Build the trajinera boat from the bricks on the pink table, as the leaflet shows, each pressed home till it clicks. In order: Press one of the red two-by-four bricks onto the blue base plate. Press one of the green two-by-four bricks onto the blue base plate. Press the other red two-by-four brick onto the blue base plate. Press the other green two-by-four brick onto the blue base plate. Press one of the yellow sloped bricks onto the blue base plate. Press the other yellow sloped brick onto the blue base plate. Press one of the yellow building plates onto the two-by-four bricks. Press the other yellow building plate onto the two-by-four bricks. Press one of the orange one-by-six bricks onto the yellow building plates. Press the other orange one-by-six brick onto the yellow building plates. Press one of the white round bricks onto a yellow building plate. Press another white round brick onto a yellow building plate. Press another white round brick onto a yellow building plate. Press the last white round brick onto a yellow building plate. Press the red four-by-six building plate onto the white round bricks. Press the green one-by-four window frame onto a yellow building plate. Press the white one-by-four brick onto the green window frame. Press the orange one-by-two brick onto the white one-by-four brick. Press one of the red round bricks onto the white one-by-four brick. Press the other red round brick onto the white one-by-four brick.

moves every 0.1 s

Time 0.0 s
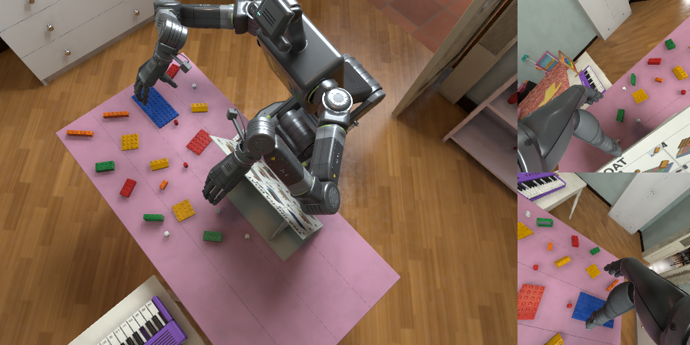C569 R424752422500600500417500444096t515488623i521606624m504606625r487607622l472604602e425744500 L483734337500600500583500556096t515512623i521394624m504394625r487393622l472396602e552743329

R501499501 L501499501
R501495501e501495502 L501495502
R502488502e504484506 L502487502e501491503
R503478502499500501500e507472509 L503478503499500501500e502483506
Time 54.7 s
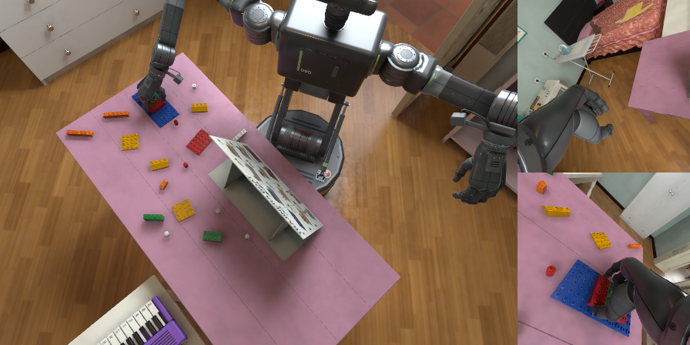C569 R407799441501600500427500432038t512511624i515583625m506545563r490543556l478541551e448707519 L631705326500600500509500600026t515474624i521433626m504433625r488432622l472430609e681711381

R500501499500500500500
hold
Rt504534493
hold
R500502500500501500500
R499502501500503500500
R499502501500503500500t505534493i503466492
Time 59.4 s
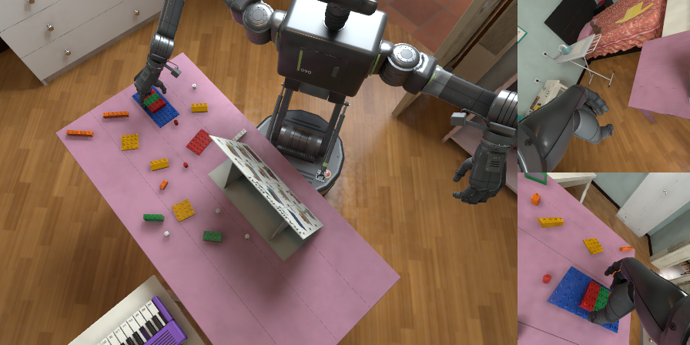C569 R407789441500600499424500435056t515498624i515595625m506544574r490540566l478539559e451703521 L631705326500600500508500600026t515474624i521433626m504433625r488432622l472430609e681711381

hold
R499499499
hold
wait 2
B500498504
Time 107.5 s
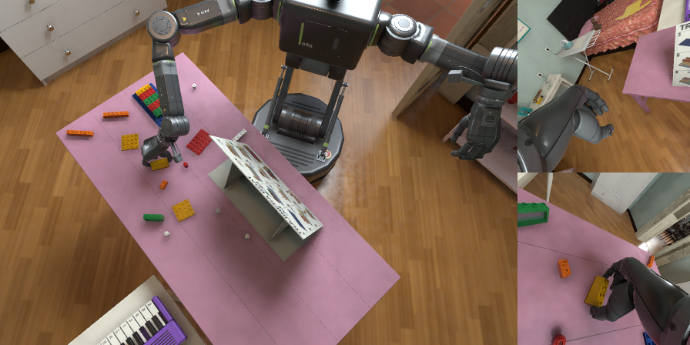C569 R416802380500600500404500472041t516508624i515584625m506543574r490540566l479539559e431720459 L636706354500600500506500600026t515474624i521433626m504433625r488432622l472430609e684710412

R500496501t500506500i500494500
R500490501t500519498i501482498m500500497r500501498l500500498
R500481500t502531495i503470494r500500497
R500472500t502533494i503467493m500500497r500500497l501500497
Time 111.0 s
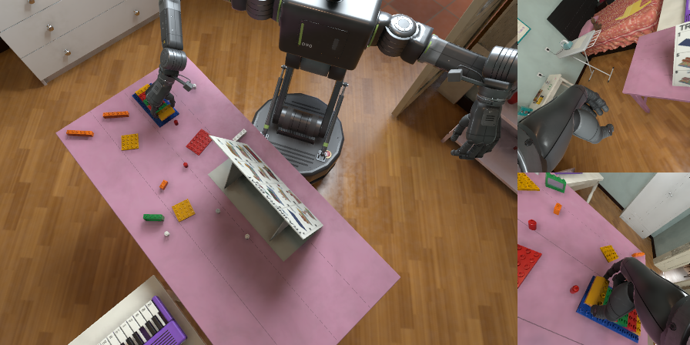C569 R418793430501600500425501434038t515510624i514582625m506545562r490543556l478542551e433716521 L636705355500600500506500600026t515474624i521433626m504433625r488432622l472430609e684711411

hold
hold
R499502499
R499506499
R499509500
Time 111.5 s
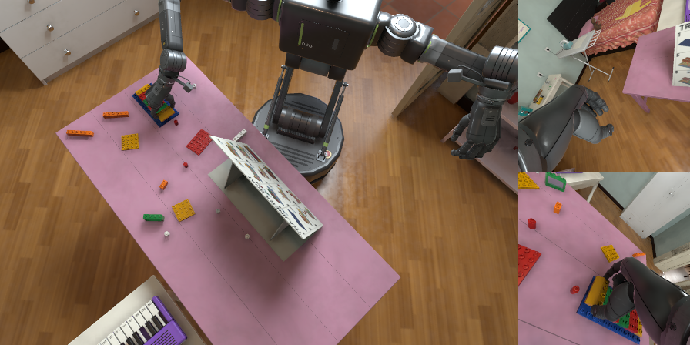C569 R417795430501600500425501433038t515510624i514582625m506545562r490543556l478541551e432716520 L636705355500600500506500600026t515474624i521433626m504433625r488432622l472430609e684711411

R499511501
R499510501
R499509501
R499506500
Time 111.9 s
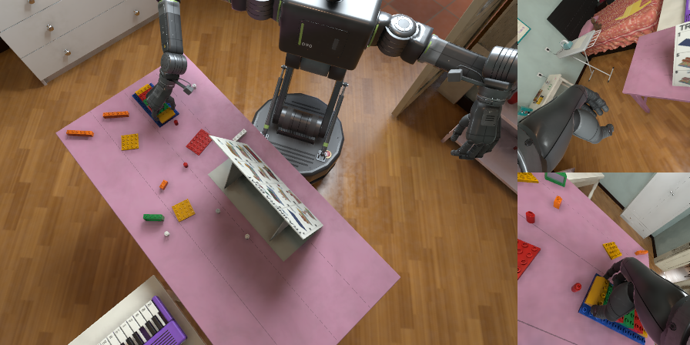C569 R417799430501600501425501434038t515510624i514582625m506545562r490543556l478541551e432716518 L636705355500600500506500600026t515474624i521433626m504433625r488432622l472430609e684711411

R499504500
R500502500
R500502500
hold
hold
R500502500500500500500
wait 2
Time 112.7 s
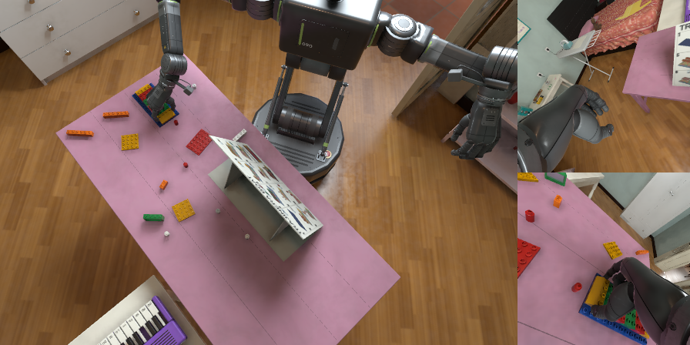C569 R417799430501600500425500434038t515510624i514582625m506545562r490543556l478541551e431716518 L636705355500600500506500600026t515474624i521433626m504433625r488432622l472430609e684711411

R500502501
R501502502
R501502503
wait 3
R500503500
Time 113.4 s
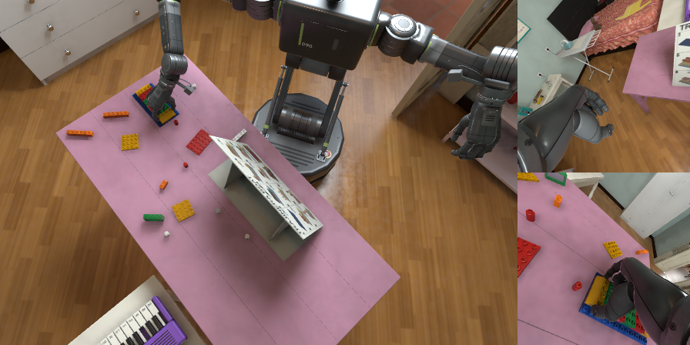C569 R417800431501600500425500433038t515510624i514582625m506545562r490543556l478542551e432716518 L636705355500600500506500600026t515474624i521433626m504433625r488432622l472430609e684711411

R499505500
R499509501
R499512501
R499514501
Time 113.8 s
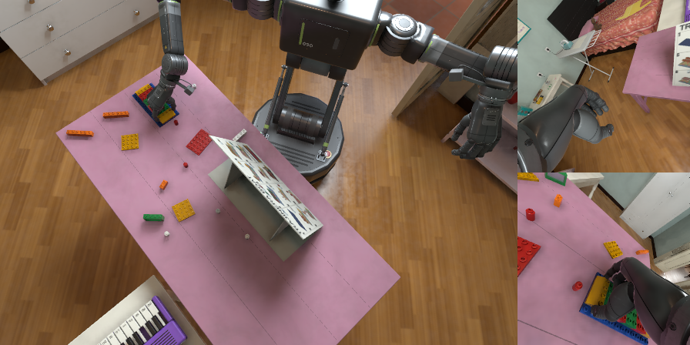C569 R417801431500600499425500433038t514510624i514582625m506545562r490543556l478542551e431716518 L636705355499600500506500600026t515474624i521433626m504433625r488432622l472430609e684711411

R498514501
R498512501505500500500
R499511501509500501500
R499511501508500501500
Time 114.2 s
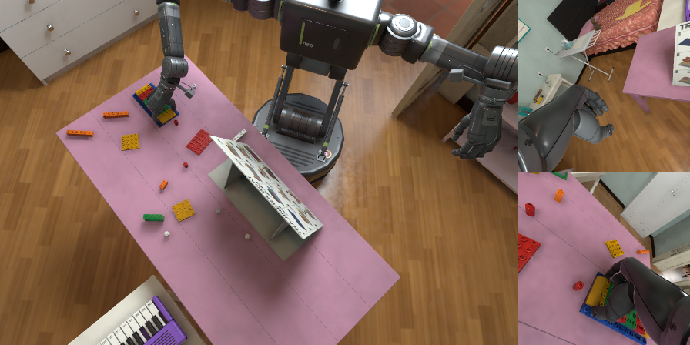C569 R417801430499600505426503433039t514509624i514581625m506545562r490543556l478542551e430716515 L636706355499600500506500600026t515474624i521433626m504433625r488432622l472430609e684711411

R499510502
R499505503498501499500
R500501504494501498500
R500501503494500498500
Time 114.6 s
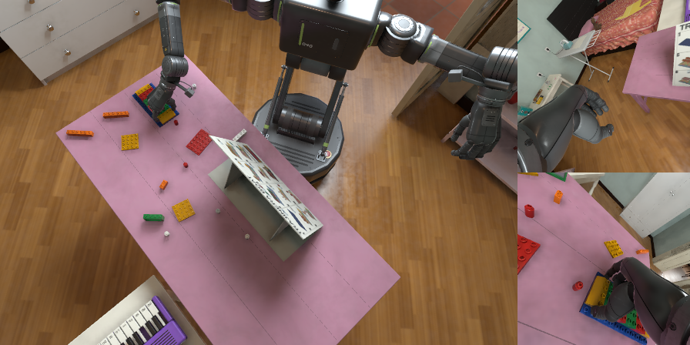C569 R417801431500600501425501434039t514509624i514581625m506545562r490543556l478542551e431716516 L636706355500600500506500600026t515474624i521433626m504433625r488432622l472430609e684711411

R500501502
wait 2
Rt502527496i503474496
R500500501t501509500i501491500
Rt500499500i500501500
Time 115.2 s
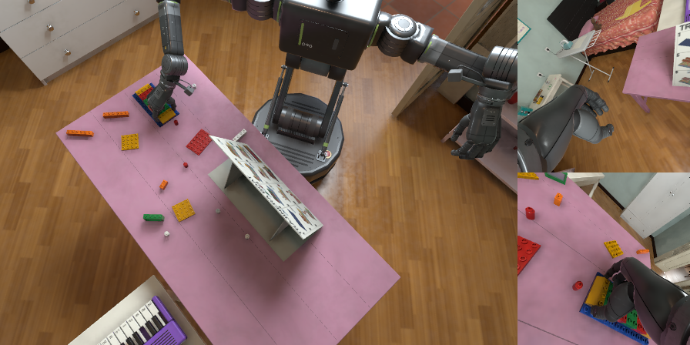C569 R417801431500600500425500433040t515509624i514583625m506545562r490543556l478542551e431716518 L636705355500600500506500600026t515474624i521433626m504433625r488432622l472430609e684711411

hold
R500500500t500498500i500501500
Rt500498500i500501500
Rt500495500i500505500m500499502r500499501l500499501
Rt500492500i500511500m500499505r500500503l500499504
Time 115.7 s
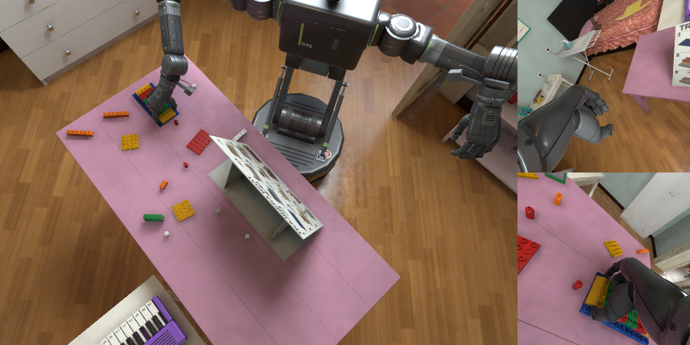C569 R417801431500600500425500434047t515504624i514587625m506545564r490543557l478541552e431716518 L636705355500600500506500600026t515474624i521433626m504433625r488432622l472430609e684711411

Rt500493500m500499506r500498506l500499503
Ri501505500m500500506r500499503l501498503
R500497499m500500506r500497504l501498503
R500491499m500500505r500498504l501499503
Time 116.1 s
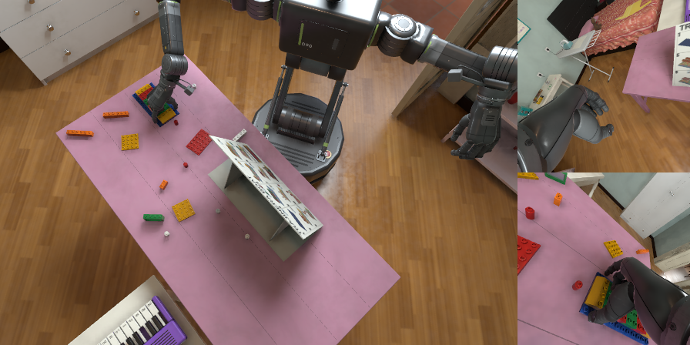C569 R417800431500600500425500433056t515498624i515595625m506544572r490540562l479539556e432716518 L636705355500600500506500600026t515474624i521433626m504433625r488432622l472430609e684711411

R500483500
R500475500l500500502
R500472500r500501501
R500478500r500501501e503502509
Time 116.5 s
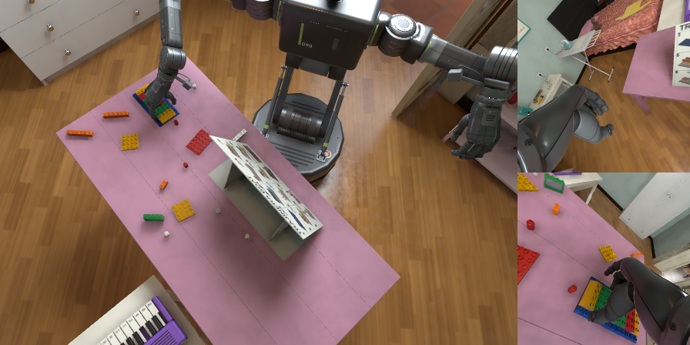C569 R417791431500600500425500433056t515498624i515595625m506544574r490540565l479538559e433716522 L636705355500600500506500600026t515474624i521433626m504433625r488432622l472430609e684711411

R500486500e502504506
R500493499r500500501l500501501
hold
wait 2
R500499500i500501500
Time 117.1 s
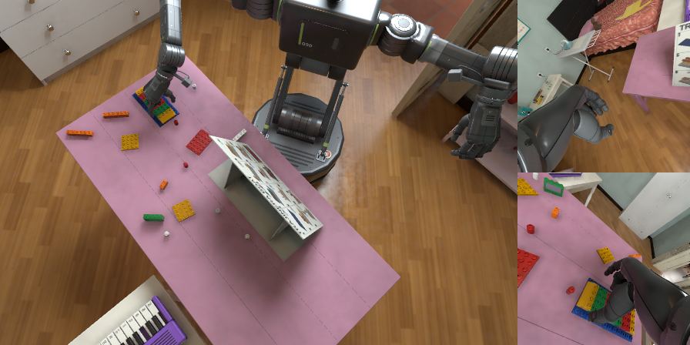C569 R417788431500600500425500433056t515498624i515595625m506544574r490540566l478539560e434717523 L636705355500600500506500600026t515474624i521433626m504433625r488432622l472430609e684711411

Rt500497500i500504500
Rt500493499i500508499
Rt500491499i500509499
Rt500493499
hold
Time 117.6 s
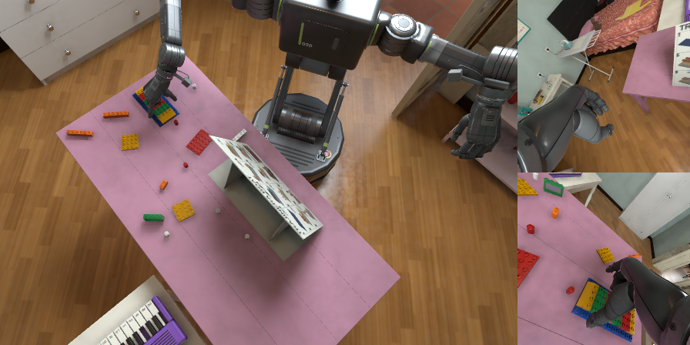C569 R417788431500600500425500433070t515489623i515605624m506544574r490540566l478539560e434717523 L636705355500600500506500600026t515474624i521433626m504433625r488432622l472430609e684711411

hold
hold
R496496497500502500500i500499500
R490493493500504500500t500506501i500493501
R478493485500509500500t500511501i500489500
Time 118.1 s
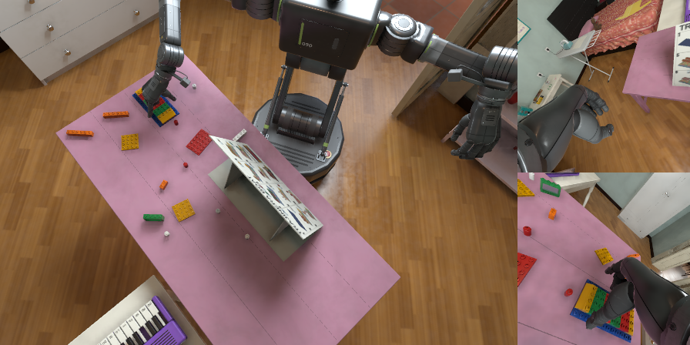C569 R415787430500600500424500435066t515490624i515598626m506544574r490540566l478539560e433717522 L636705355500600500506500600026t515474624i521433626m504433625r488432622l472430609e684711411

R467496479500513500500t500512501i500492500
R461498472500517500500t500510499i500495498
R459500469500519500500t501510493i500493490
R461501466500520500500t500512485i500490484
